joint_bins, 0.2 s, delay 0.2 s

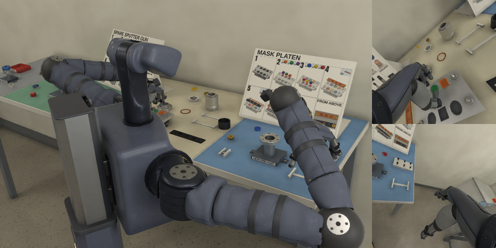R joints 86 53 -51 128 74 -107 65, 449 -204 196, 0 0 -100, 100 0 0, 96, tips 15 -12 123, 21 106 124, 4 106 125, -13 107 122, -28 104 102. L joints 58 127 -74 119 81 -40 35, 307 594 53, 0 0 -100, -87 -50 0, 19, tips 17 -23 106, 17 -71 108, 6 -43 74, -10 -41 65, -21 -39 59. Torso joints 555. Base. Camera -210 -916 785, 35 82 -45, 91 -42 -5

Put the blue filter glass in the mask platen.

128 128 128 128 128 128 128 255 128 128 128 128 128 128 128 128 128 128 128 128 128 128 128 121 107 156 133 117 100 156 61 128 128 128 128 128 128 128 128 128 128 128 128 128 128 128 128 128 128 128
